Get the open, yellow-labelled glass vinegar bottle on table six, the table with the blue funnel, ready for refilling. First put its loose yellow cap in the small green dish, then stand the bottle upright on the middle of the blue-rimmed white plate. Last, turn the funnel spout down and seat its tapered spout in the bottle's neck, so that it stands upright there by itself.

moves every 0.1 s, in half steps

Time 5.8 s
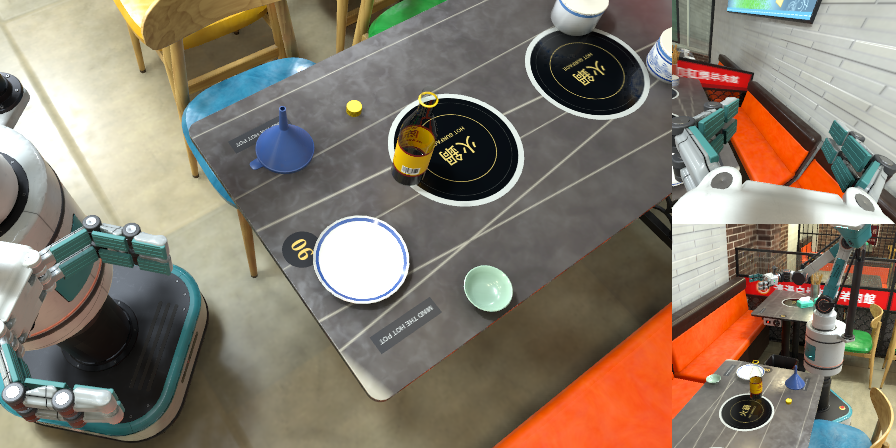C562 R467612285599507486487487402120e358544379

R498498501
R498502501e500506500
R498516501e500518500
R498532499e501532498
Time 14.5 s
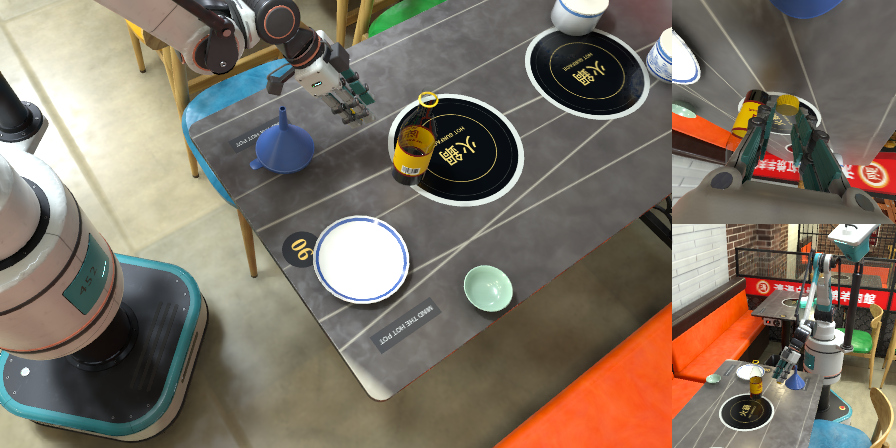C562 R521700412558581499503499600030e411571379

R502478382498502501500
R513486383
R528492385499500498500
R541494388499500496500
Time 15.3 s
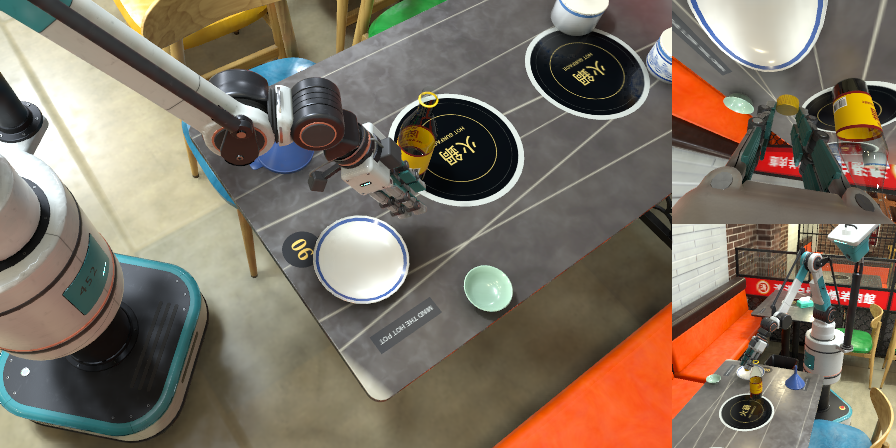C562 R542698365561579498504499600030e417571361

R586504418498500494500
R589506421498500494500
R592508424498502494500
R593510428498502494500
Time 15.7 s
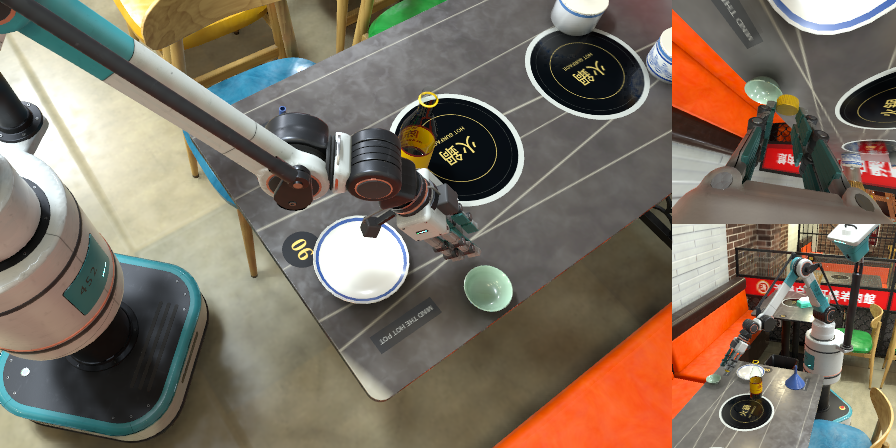C562 R563700347563577497504500600030e430579355

R582518435498500494500
R568526445498500494500
R546528463
R521526484
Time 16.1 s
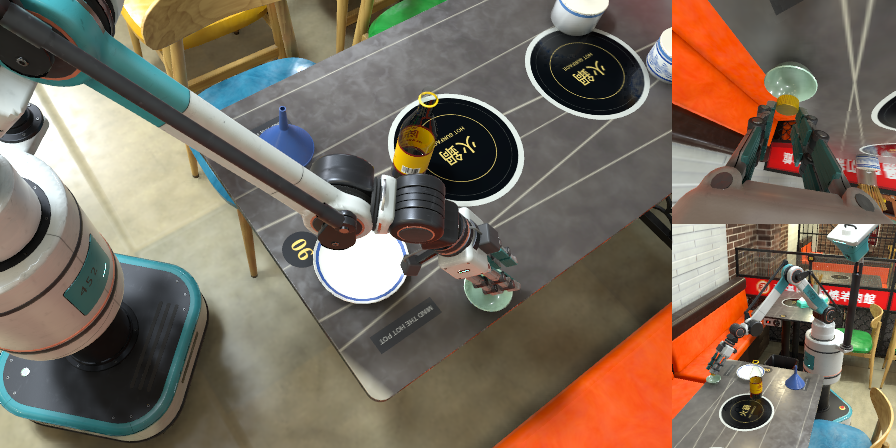C562 R576706337566575497504501600030e442589349

R505518497
R502508499
R500502500
hold
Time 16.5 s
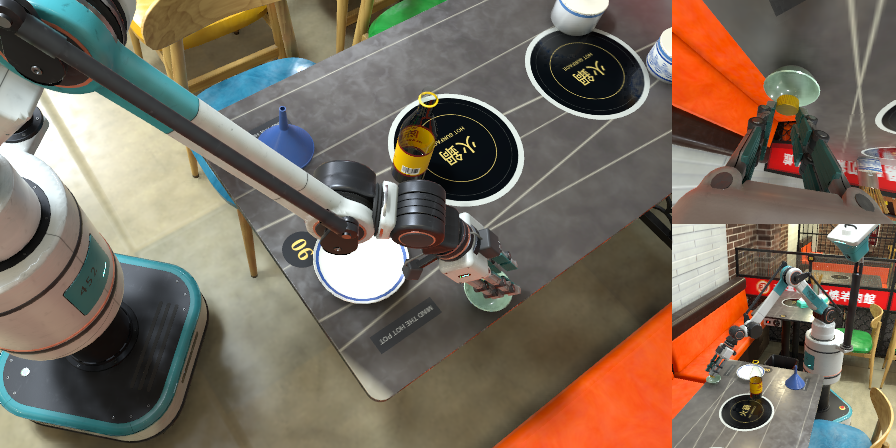C562 R577709337566575497504501600030e444591349

hold
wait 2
R498512501
R496526501
R496534501
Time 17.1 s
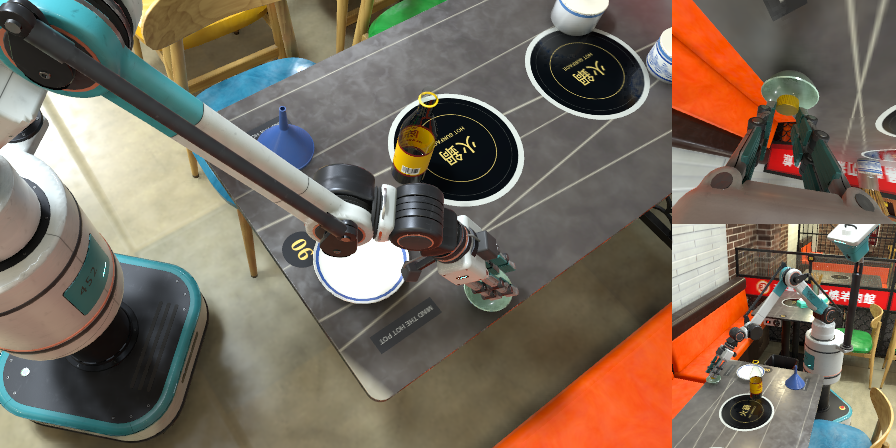C562 R577712337566575497504501600030e445593349

R496532499
R498524499
R498514499
R498506499
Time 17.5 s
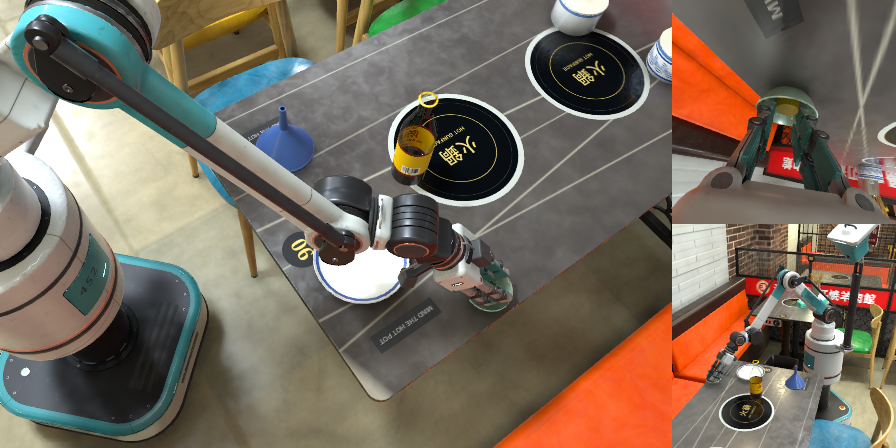C562 R577718337566575497504501600030e448596349

hold
hold
hold
R498496501502500499514
R498496501502500499509
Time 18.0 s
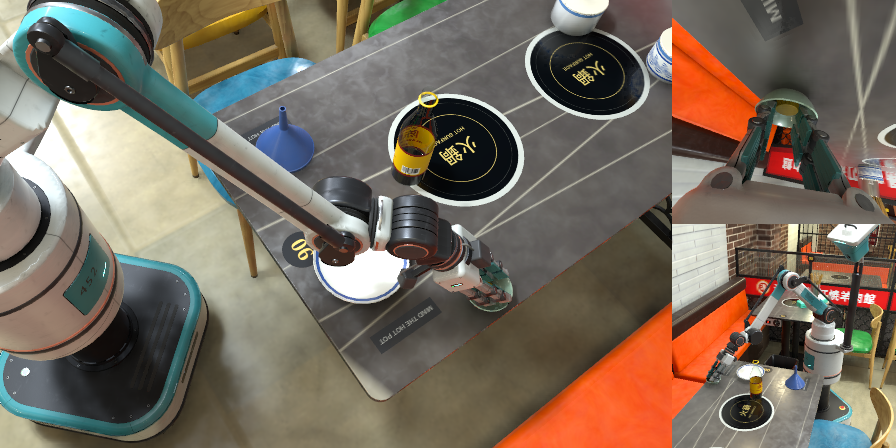C562 R577719337566575497504500600030e449596349

hold
hold
hold
hold
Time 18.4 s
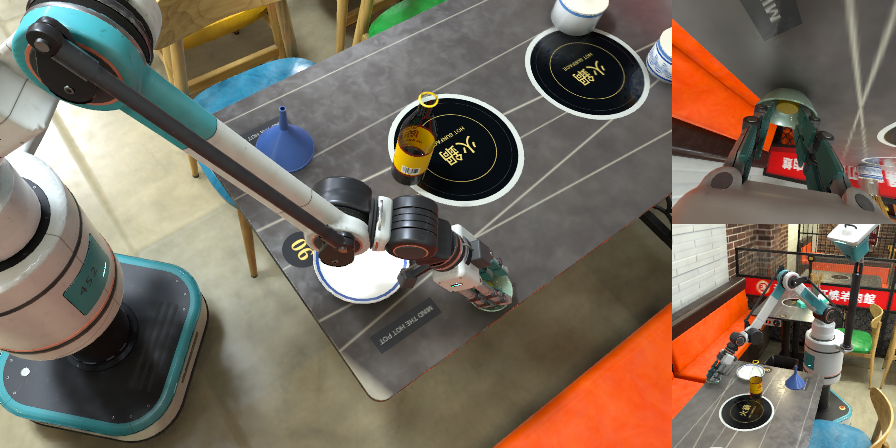C562 R576719337566575497504500600039e449596348

R498488499
R498470499
R492450500
R482436501
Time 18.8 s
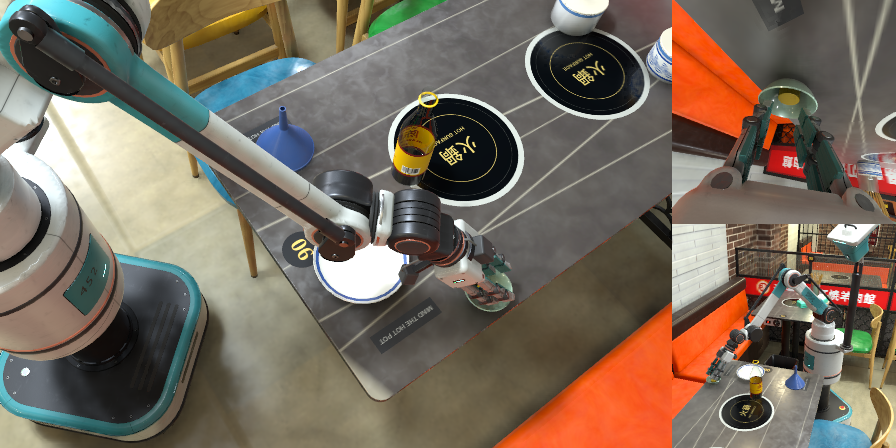C562 R576713337566575497504500600039e445593349

R480446501
R489472499
hold
hold
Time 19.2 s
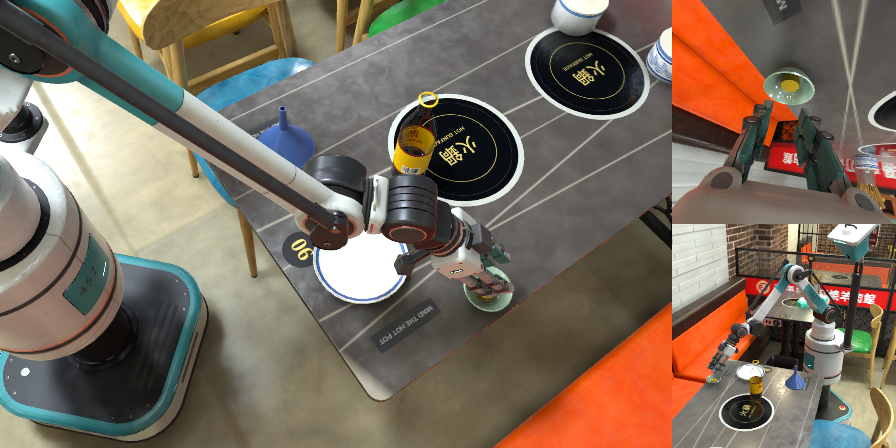C562 R574706337566575497504500600039e441588349

hold
R486484504499500498540
R475470508500500500540
R458464523500498500540
